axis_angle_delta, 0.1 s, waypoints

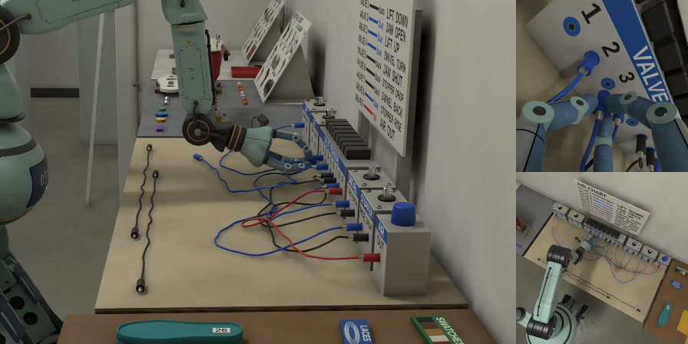R 636 98 834, 95 -4 -31, 12 -86 49, 8, tips 0 -13 146, 10 6 145, -9 7 146. Base. Camera 401 -1763 1344, 7 96 -28, 100 -6 2

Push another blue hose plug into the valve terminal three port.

position: 0.2 0.1 -0.1; rotation: -0.01 -0.02 -1.00 0.9; gripper: 0.0; thumb: 0.0 1.5 -0.8; index: -1.7 -0.9 -1.1; middle: 1.7 -1.1 -1.2
base: 0.0 -0.1 0.0
